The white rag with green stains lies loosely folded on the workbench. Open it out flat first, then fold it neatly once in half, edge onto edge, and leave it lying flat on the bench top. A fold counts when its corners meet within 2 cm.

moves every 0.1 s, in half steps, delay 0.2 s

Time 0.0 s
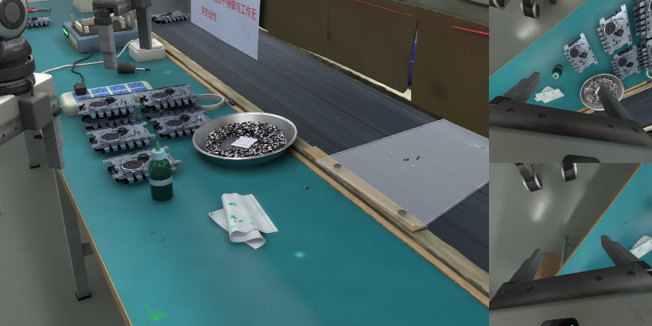C527 R428587415500600500534500594110e389543355 L446573503500600500534500594110e386534540

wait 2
L501502506498496500500
L503506515496492497500
L508510524496486497500
L511514530494480497500
L512520537492476497500e489532518
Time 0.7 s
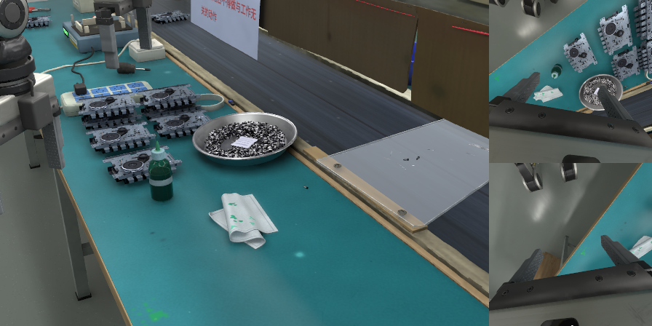C527 R428587415500600500534500594110e389543355 L447574506501600498530501595110e385537542

L513528541491474496500e488540520
L515534539488470498500e495550519
L518544534488470500500
L521552528488470500500
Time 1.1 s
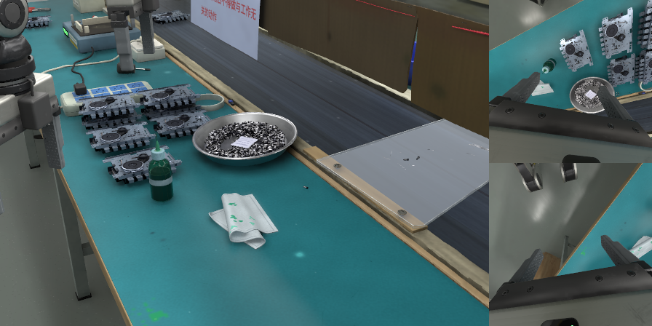C527 R428587415500600500534500594110e389543355 L449579514505600492511507599110e383546546

L527556517487470502500e515570507
L532560504487472504500e524570500
L536562490489474504500e528568493
Re500500500 L539558476493478503500e537562484
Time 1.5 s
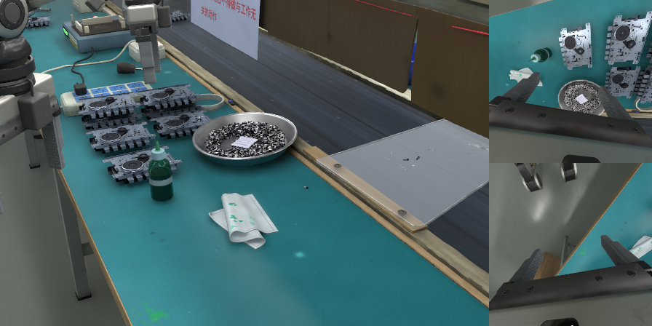C527 R428587415500600500534500594110e389543355 L455590519506598483488518598110e387561548

L543552461495482503500e547552478
L550542448497486504500e552544469
L549534442500488502500e553534465
L550524436502490498500e554524461
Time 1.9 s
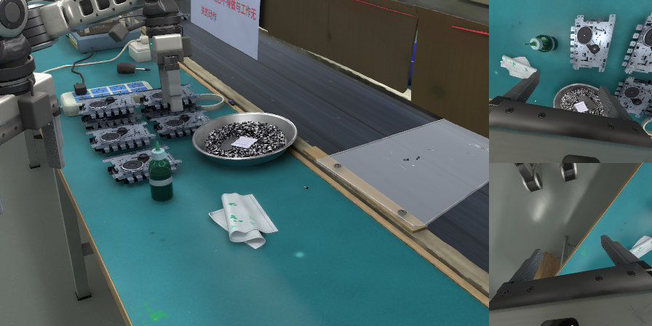C527 R428587415500600500534500594110e389543355 L464603512506597479472522593110e397573543

L548514433505492497500e556512457
L546504435507496497500e553508455
L541494438509496495500e546498457
L536488443510496492500e539490462
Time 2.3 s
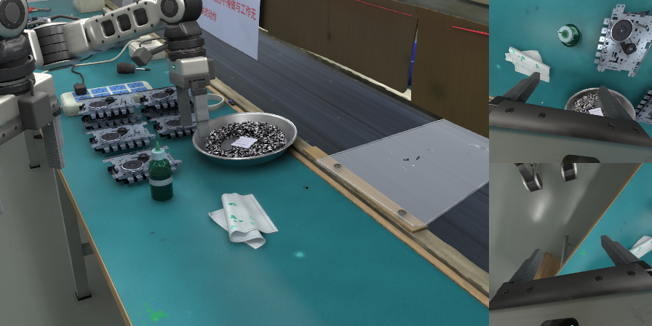C527 R428587415500600500534500594110e389543355 L475607498508598481466520592110e409577533

L531486451510496492500e532486467
L525486460507498493500
L520486469507498493500
L514488478505498495500
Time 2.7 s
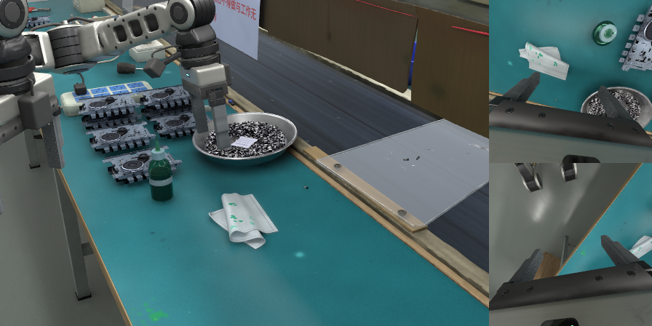C527 R428587415500600500534500594110e389543355 L482605486513599489464515592110e417574525

L508494487e508492491
L503498496
hold
hold
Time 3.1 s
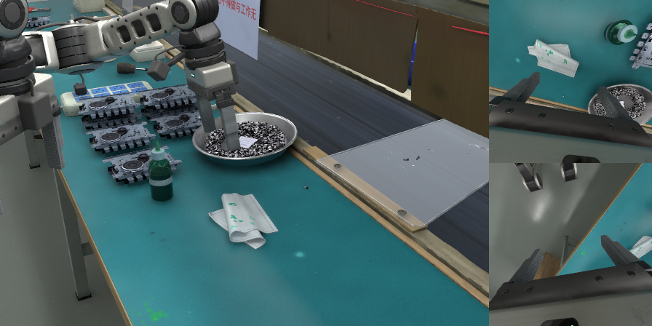C527 R428587415500600500534500594110e389543355 L485603482516598492464513592110e419573522

hold
L499512494502502502460
L497528485503502505460
L494548475506502509460
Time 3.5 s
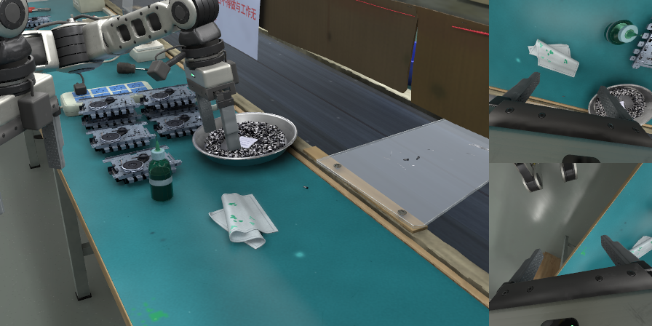C527 R428587415500600500534500594110e389543355 L485604482515599492464513592110e419574522

L492564466508504512500
L493574460508506514500
L493576460508506514500
L493568468506504511460
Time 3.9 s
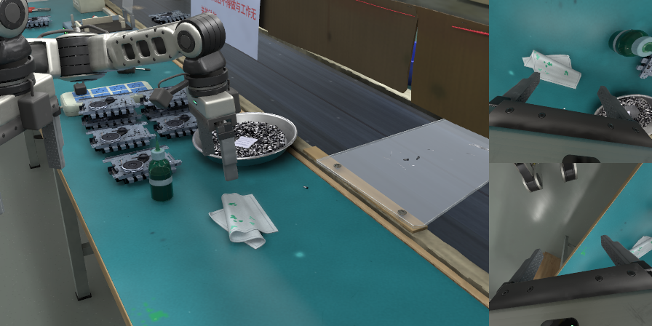C527 R428587415500600500534500594110e389543355 L483617475506600497466505594096e422578516

L494560477503502507460
L498546487502502502460
L499536496502502502471
L500524500500500500500
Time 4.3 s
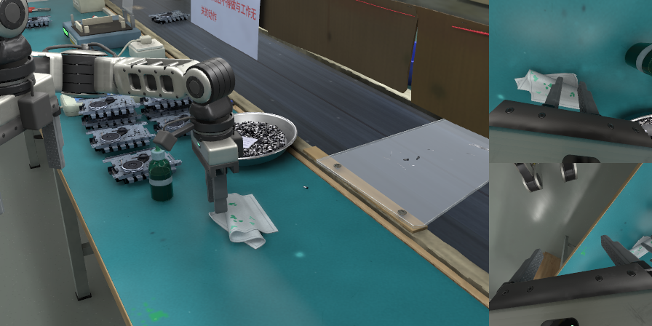C527 R428587415500600500534500594110e389543355 L482630470500600500468500595016e424583511

L500516502
L500510502
hold
hold
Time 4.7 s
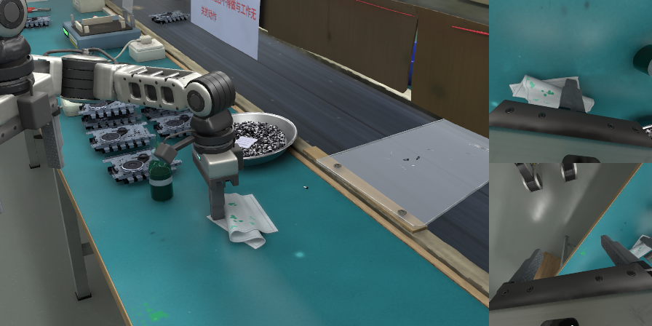C527 R428587415500600500534500594110e389543355 L482633469501600500468500595000e424584511

L490510498500498502500
L479512492500496502500
L464512485502494502500
L453512481501492504500e489502518
L449512481499492504500
L449512481499492504500
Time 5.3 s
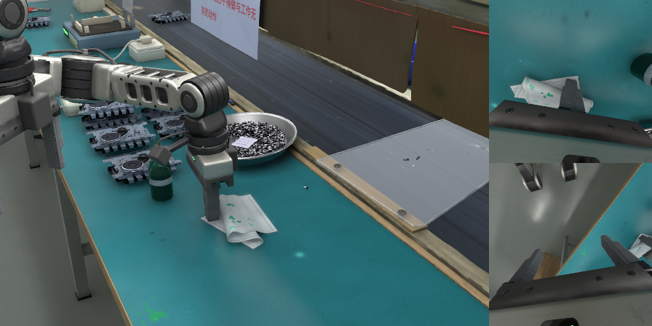C527 R428587415500600500534500594110e389543355 L478633468501600501464500593000e422585514

L456512482499494504500
L466510488499496504500
L477500492
L487484496500500502517
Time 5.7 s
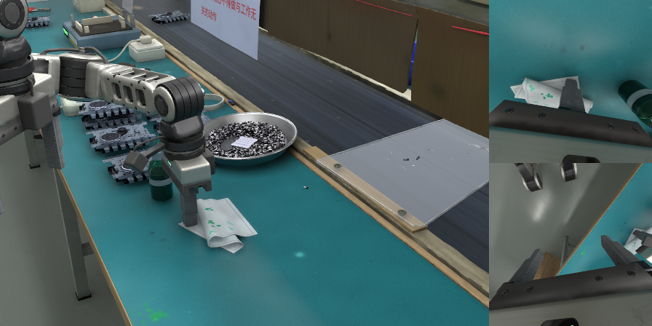C527 R428587415500600500534500594110e389543355 L470633464501600500459500591000e420585517

L502462500502498498500
L517444505503496494540
L533442510504494491540
L544448514506492489540
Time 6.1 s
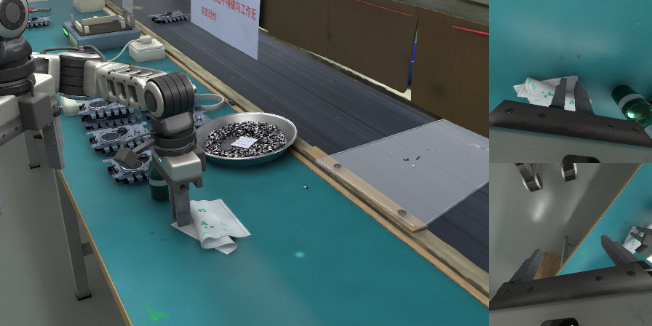C527 R428587415500600500534500594110e389543355 L468628464501600501458499591031e421583516

L548452517508492487538
L548456517509492485527
L536466513506494489500
L523480508503496492500
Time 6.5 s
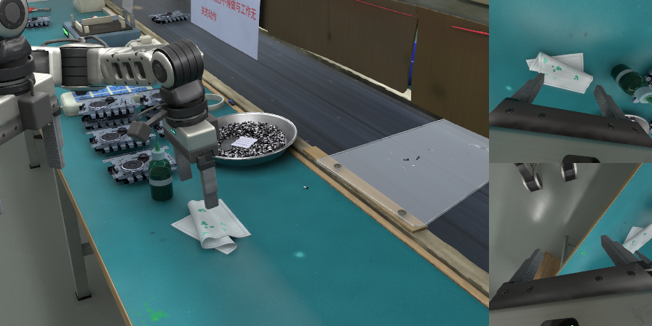C527 R428587415500600500534500594110e389543355 L478616467510599506453499588108e424578513

L511490504
hold
hold
hold
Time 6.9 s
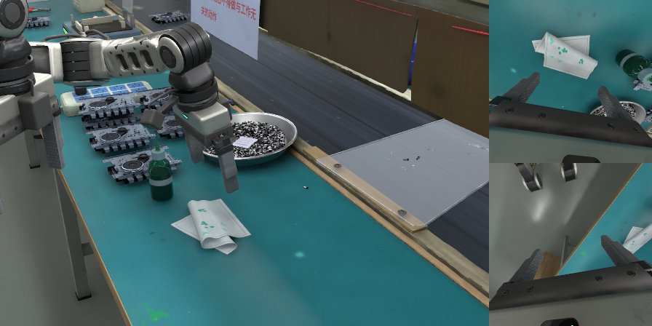C527 R428587415500600500534500594110e389543355 L482612468514599509451500587110e425577512

L504514501500502498475
L510528502500504498500
L516548503500508498500
L518564503503510496500
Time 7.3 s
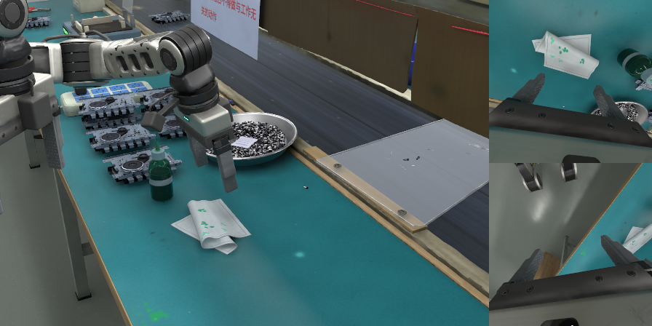C527 R428587415500600500534500594110e389543355 L483615469516598509452500588085e424578512

L518566503503508494500
L514558500501506496500e496514501
L508544499
L502530500500502500500
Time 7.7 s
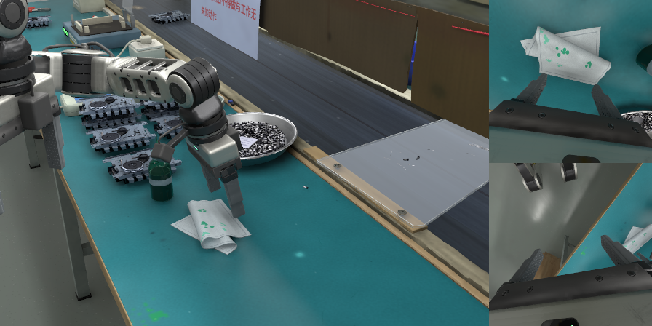C527 R428587415500600500534500594110e389543355 L487628469519598509457500590085e423583512

L500520500
L500514500
hold
L500510500500500500500
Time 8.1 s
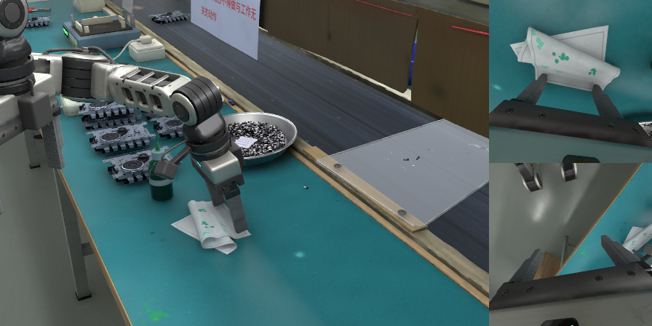C527 R428587415500600500534500594110e389543355 L487633469519598509458500591085e423584512

hold
hold
L507510505500496502500
L518512511500490502500
L531512520502484500500
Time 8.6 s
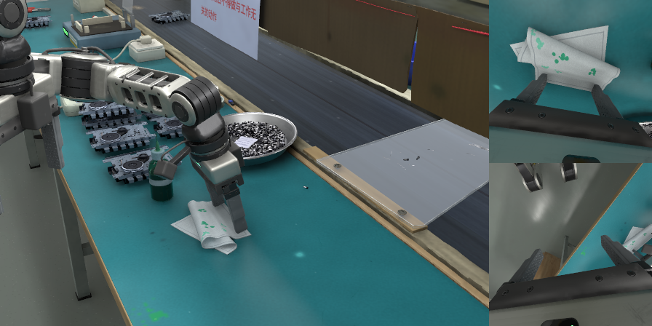C527 R428587415500600500534500594110e389543355 L488633469519598509457500590085e423584512

L538512529502480498500
L538512537502478498500
L537512541502478498500
L537512543502476500500
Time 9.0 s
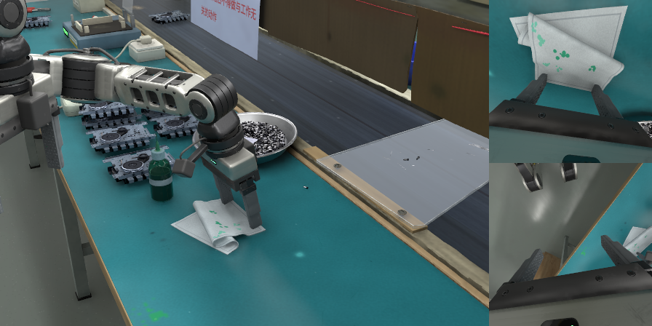C527 R427587415500600500534500594110e389543355 L494633473517598511446500584085e425583508

L535512545502476500500
L533512544502478498500
L533512544502478498500
L528512539502482498500
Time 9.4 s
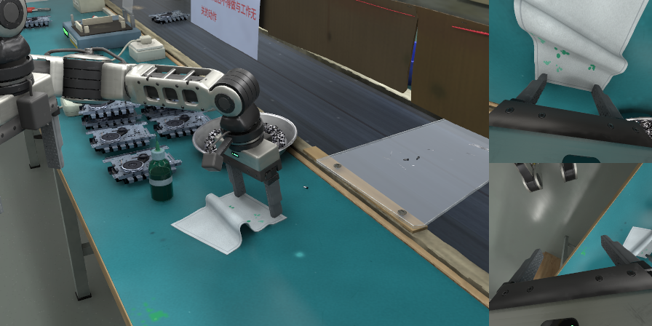C527 R428587415500600500534500594110e389543355 L501633481515598513433500574085e427582503

L521510530502486498500
L513502521
L506490511502500498496
L498472502502510500500
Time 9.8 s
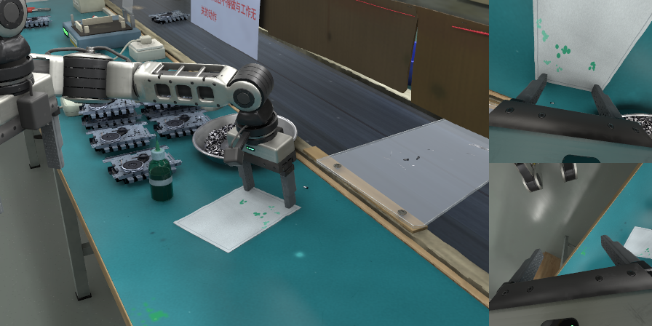C527 R428587415500600500534500594110e389543355 L505633486513598515426500567085e429580499

L490458488502524502492
L478458474501542506500
L468466464498560510490e493488527
L461472457498570510500e491492529
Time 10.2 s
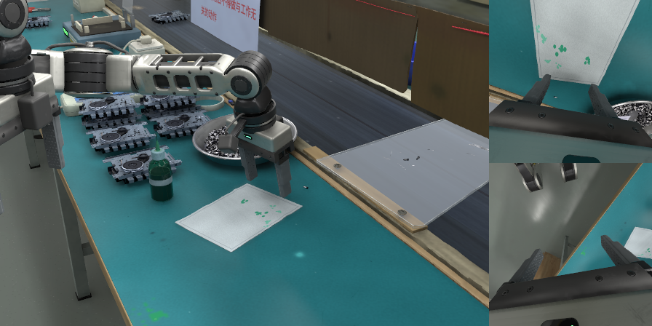C527 R428587415500600500534500594110e389543355 L503625484514598513439498580073e429578502

L457474454500572512489e490494521
L456474452500574512500e496490513
L458474452498576512490e499494506
L458474452500576512500e502492498
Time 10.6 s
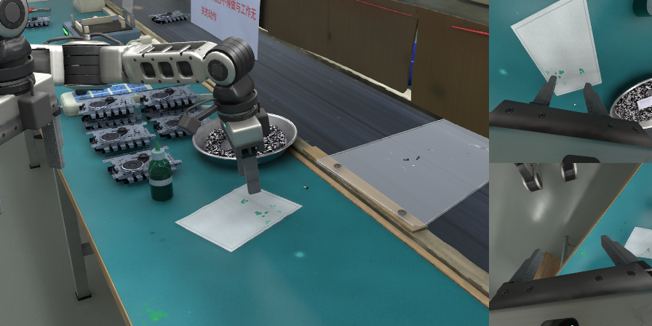C527 R428587415500600500534500594110e389543355 L494619474511599506490495599052e427576507

L457476454500574512491
L459476456500570512500
L465478459498564512497
L473484467499548508500
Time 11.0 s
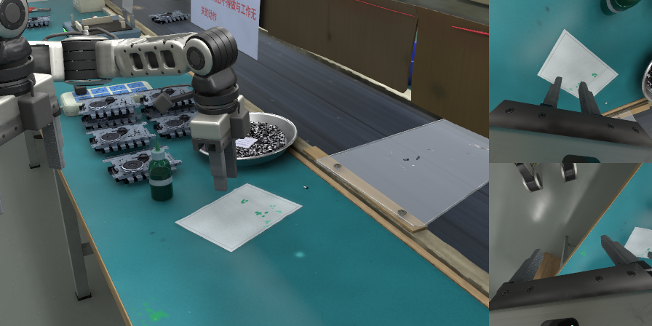C527 R428587415500600500534500594110e389543355 L485613464504600501546497589033e427575507

L483492481499530506500
L491496492500514502500
hold
L500500500
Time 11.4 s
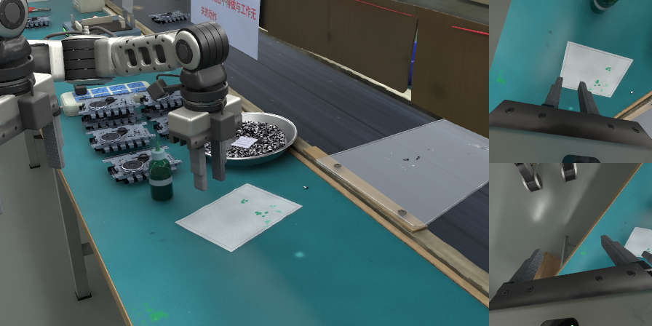C527 R428587415500600500534500594110e389543355 L480611459500600500567500574030e428574505

hold
L500502500500500502489
L498514498
L495530495
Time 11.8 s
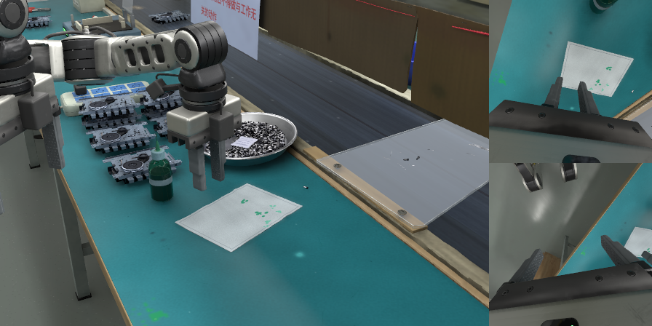C527 R428587415500600500534500594110e389543355 L480611459500600500567500574019e428574505

L492552490
L490568488
L492570490
L493560493
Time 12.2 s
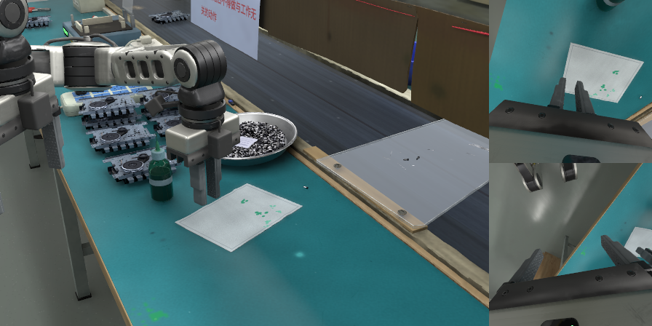C527 R428587415500600500534500594110e389543355 L479622457499600500567500574019e427579505

L497546495
L498534498
L500522500
L500514500
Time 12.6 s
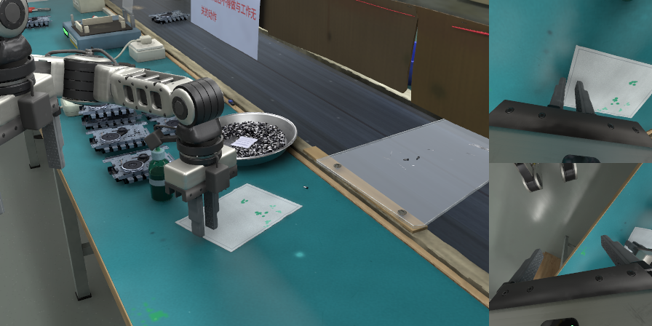C527 R428587415500600500534500594110e389543355 L478632456499600500567500574019e426584505

L500510500
hold
hold
L500508500500500500481
hold
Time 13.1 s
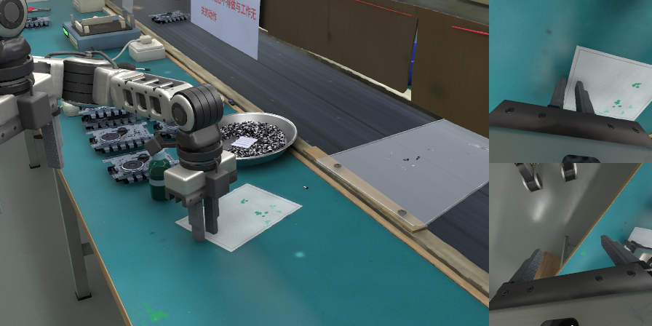C527 R428587415500600500534500594110e389543355 L478633456500600500567500574019e426584505

L498508498500500502500
hold
hold
L496506497
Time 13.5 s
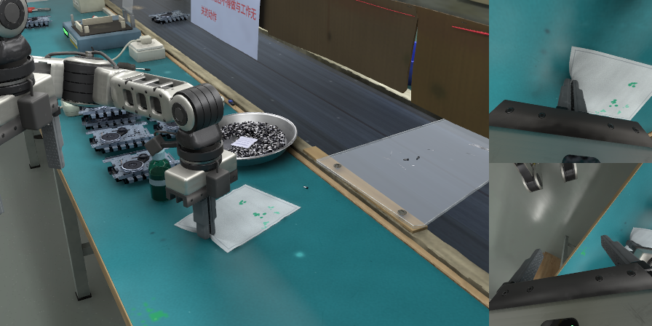C527 R428587415500600500534500594110e389543355 L478633456500600501567499575002e426584505

L500496500
L503480505
L512456512e506474501
L520438522500500498500
L531438534501500496500
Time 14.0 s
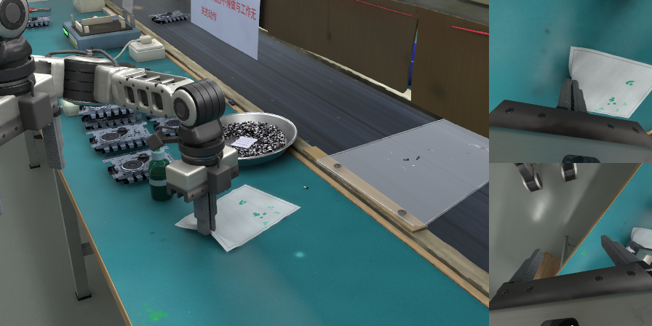C527 R428587415500600500534500594110e389543355 L479628457500600500567500574002e427581506

L539450543501500496500
L546466551501500494500
L551484556501500492500
L551504558501500492500
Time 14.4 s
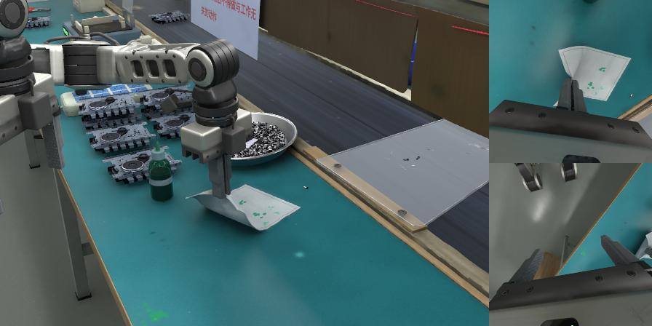C527 R428587415500600500534500594110e389543355 L487617466503600500567498574002e427576506

L549520553499500492500
L544534548501500492500
L535540541501500494500
L527542531501500496500
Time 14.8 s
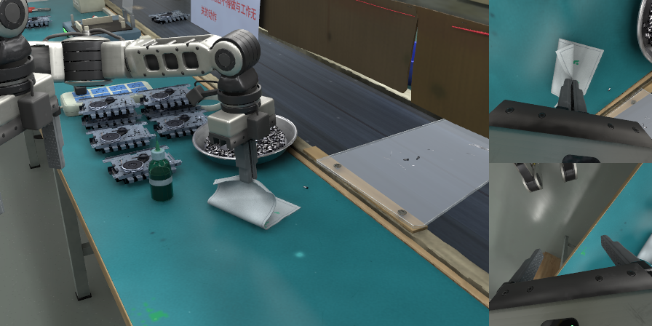C527 R428587415500600500534500594110e389543355 L498621478508600500567494574002e428575506

L520538522
L514528515500500498500
L508518510
hold
